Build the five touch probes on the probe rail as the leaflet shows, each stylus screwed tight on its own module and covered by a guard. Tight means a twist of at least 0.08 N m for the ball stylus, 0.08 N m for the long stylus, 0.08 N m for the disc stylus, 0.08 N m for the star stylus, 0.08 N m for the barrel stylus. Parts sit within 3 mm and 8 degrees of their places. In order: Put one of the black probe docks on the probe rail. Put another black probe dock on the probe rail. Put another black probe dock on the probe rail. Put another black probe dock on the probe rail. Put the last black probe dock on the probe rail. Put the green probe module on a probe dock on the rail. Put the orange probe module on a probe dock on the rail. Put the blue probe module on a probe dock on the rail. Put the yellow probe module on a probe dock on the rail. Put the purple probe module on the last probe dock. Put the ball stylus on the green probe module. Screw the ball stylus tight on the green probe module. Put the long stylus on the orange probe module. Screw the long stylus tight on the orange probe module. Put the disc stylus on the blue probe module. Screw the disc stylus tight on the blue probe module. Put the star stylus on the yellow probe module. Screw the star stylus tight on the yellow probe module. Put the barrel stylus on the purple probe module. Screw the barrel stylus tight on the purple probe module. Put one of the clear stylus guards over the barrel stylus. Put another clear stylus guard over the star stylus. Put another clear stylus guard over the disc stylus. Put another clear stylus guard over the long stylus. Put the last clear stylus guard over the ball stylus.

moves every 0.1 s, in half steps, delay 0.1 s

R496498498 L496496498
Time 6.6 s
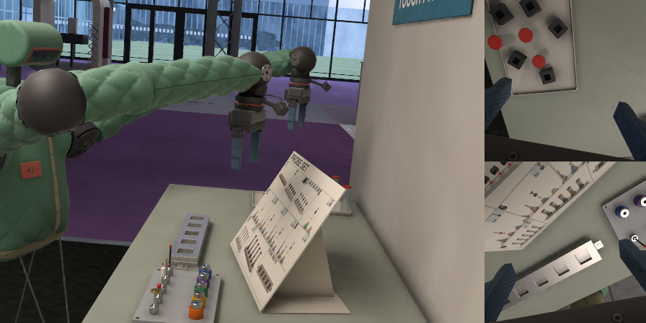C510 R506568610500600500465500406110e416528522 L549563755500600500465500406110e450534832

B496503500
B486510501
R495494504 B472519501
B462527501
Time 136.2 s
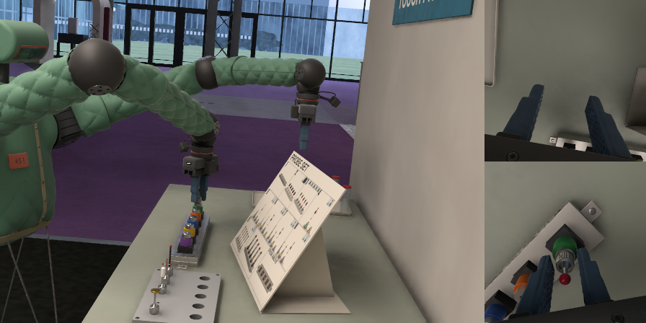C510 R477612690500600500547500588026e421516584 L550571707500600500496500400046e470524805

R499498498502384499500
R497496500500384500500
R497498500500384500500
R497498500502382499500e515552490
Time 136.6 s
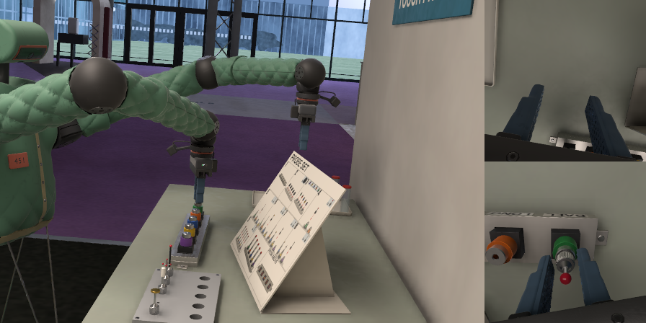C510 R477612690500600500467500595026e423525580 L550571706500600500496500400046e470524805

R497498500502386499500
R497496500499382498500
R497498500500382500500
R497498500500384500500e513542497
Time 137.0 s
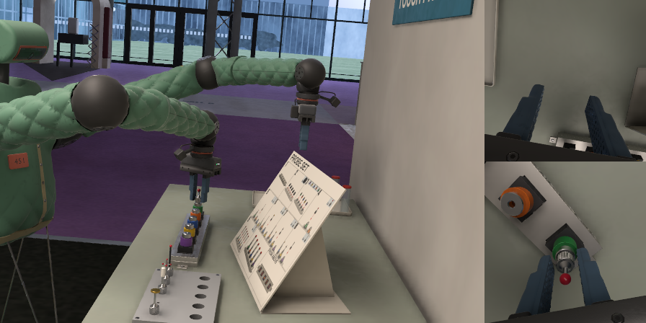C510 R477612690500600500408500539026e425534577 L550571706500600500496500400046e469524805

R499498498500382500500
R497496500502384499500
R496498498502382499500e509542495
R496496498500384500500
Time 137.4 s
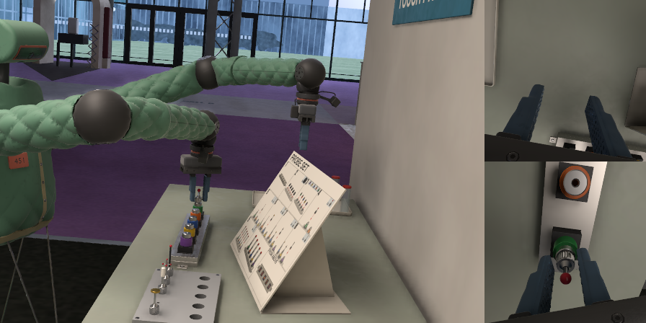C510 R477612690500600500409500458026e427541575 L550571706500600500496500400046e470524805

R497496500499382498500
R497498500500392500500
R499498498500430500500
R499498498500474500500
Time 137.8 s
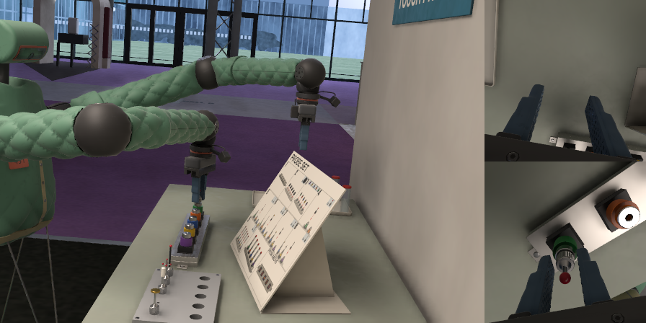C510 R477612690500600500470500405026e427547574 L550571707500600500496500400046e469524805

hold
R497496500500500500474
hold
hold
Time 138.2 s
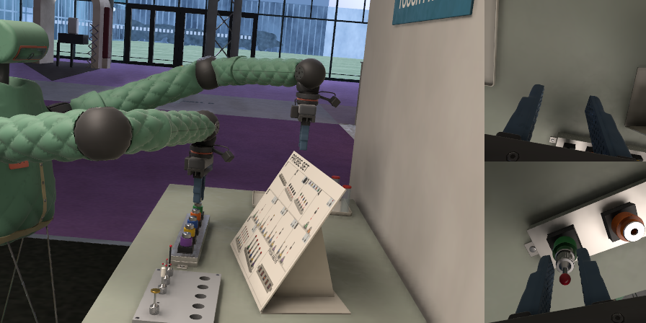C510 R477612690500600500481500402026e428548574 L550571706500600500496500400046e469524805

hold
R496498498500508500500e502500503
R496498498500546500500e502492506
R497498500500590500500
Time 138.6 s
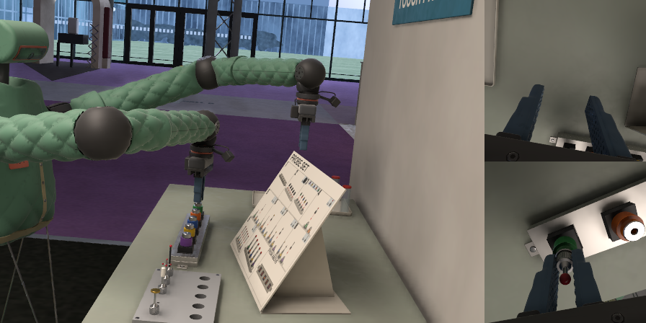C510 R477612690500600500479500402016e428547574 L550571706500600500496500400046e470524805

R497498500500614500500
R497498500500614500500e500482510
R497498500500616500500
R497498500500618500500
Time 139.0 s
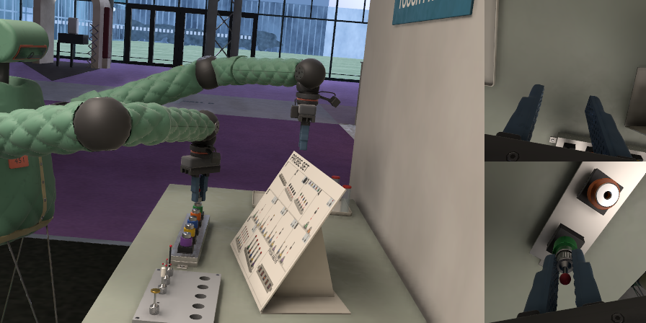C510 R477612690500600500420500439016e427542575 L550571706500600500496500400046e470524805

R497498500500616500500e499476511
R496498498500616500500
R497498500500616500500
R497498500500618500500
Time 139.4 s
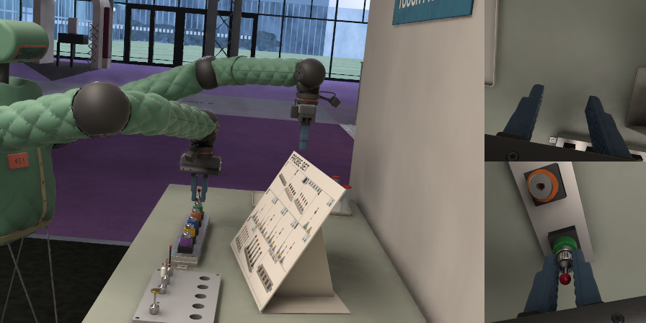C510 R477612690500600500402500519016e425535577 L550571706500600500496500400046e470524805

R497498500500618500500e498474514
R497498500500616500500
R497498500500618500500e497468518
R497498500500616500500
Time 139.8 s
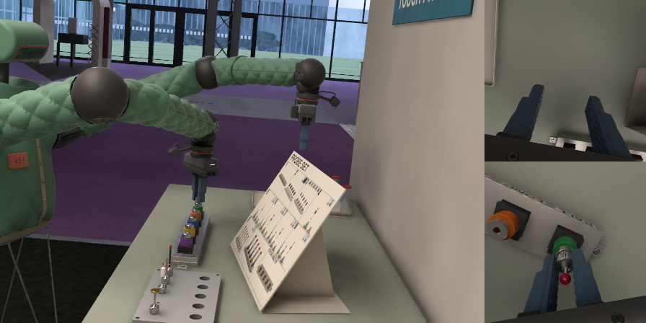C510 R477612690500600500449500586016e424528579 L550571706500600500496500400046e470524805

R497498500500616500500
R497498500500616500500e496468521
R497498500502616499500
R497498500500618500500e494462528
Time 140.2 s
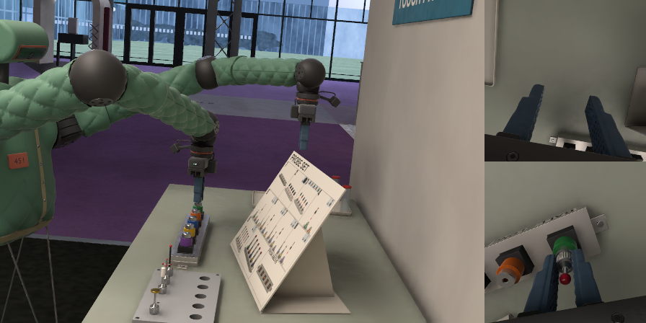C510 R477612690500600500529500596016e422519583 L550571706500600500496500400046e470524805

R497498500500616500500
R497498500500618500500
R497498500502616499500e492460535
R497498500502608499500
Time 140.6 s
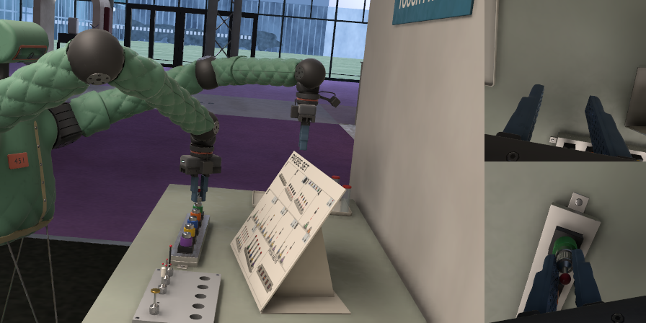C510 R477612690500600500591500542016e419508588 L550571707500600500496500400046e470524805

R497498500500570500500
R498498497501528502500
hold
hold
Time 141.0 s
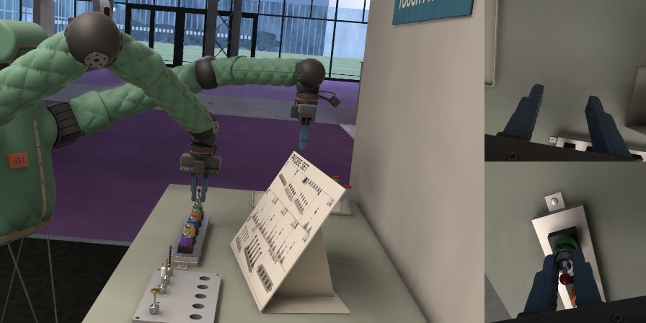C510 R477612690500600500600500491016e416501593 L550571707500600500496500400046e470524804

R497498500500500500510
hold
hold
hold
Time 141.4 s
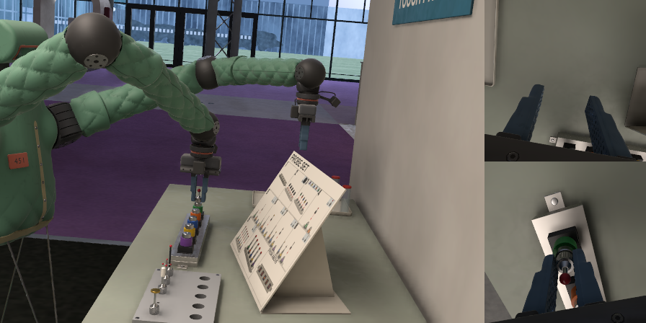C510 R477612690500600501600500491026e416502593 L550571706500600500496500400046e470524804

R497496500499492498500
R496496498499454498500
R496496498500412500500
R498498497500388500500
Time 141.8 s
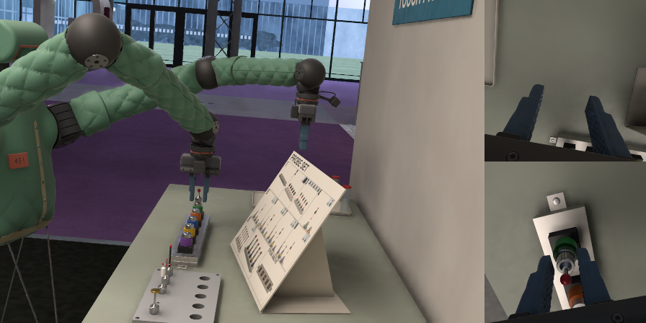C510 R477612690500600500600500504026e417503592 L550571707500600500496500400046e470524804

R500498497502382499500e526566472
R497498500500384500500
R497496500500382500500
R496496501500384500500
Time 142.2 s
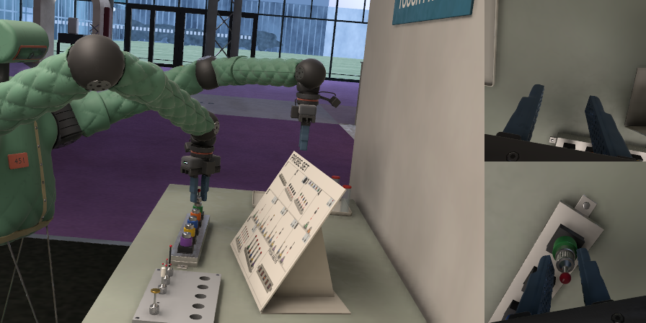C510 R477612690500600500565500576026e420514585 L550571706500600500496500400046e470524804

R497498500502384499500
R499498498502382499500e517552486
R499498498500386500500
R497496500499384498500
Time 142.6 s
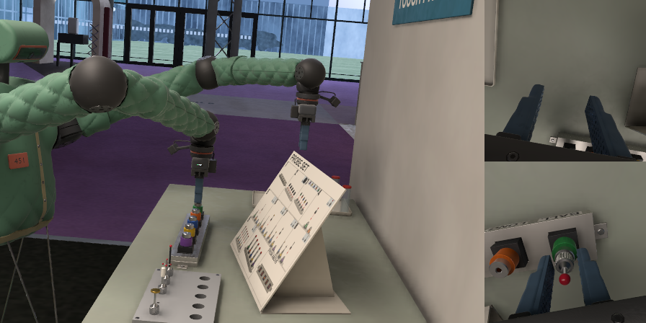C510 R477612690500600501488499599026e423524580 L550571706500600500496500400046e470524805

R497498500500384500500
R497498500500384500500
R497498500500382500500e513544494
R496496498502382499500
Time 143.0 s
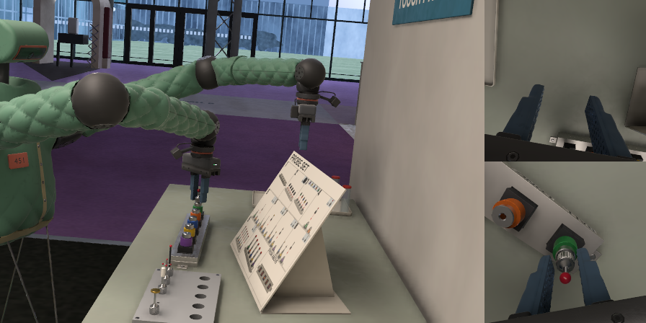C510 R477612690500600500418500558026e425533577 L550571707500600500496500400046e470524805

R496496498502384499500
R497498500500382500500
R499498498500384500500e512542498
R499498498500382500500
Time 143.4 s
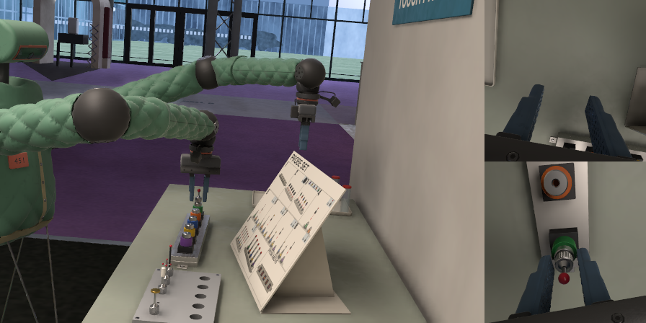C510 R477612690500600500402500478026e426540575 L550571706500600500496500400046e470524805

R497496500500382500500
R497498500500382500500e510532503
R497498500500390500500
R497496500500432500500
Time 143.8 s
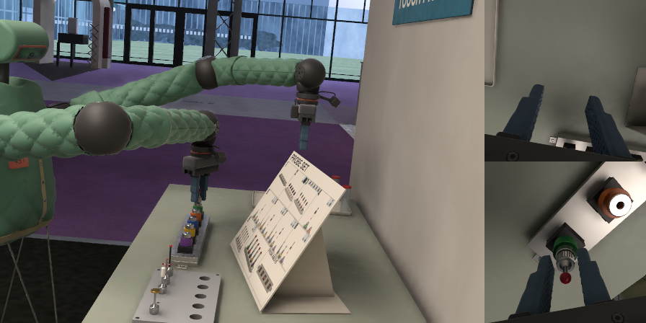C510 R477612690500600500452500412026e427546574 L550571706500600500496500400046e470524805

R497496500500472500500
hold
R496498498502500499474
hold
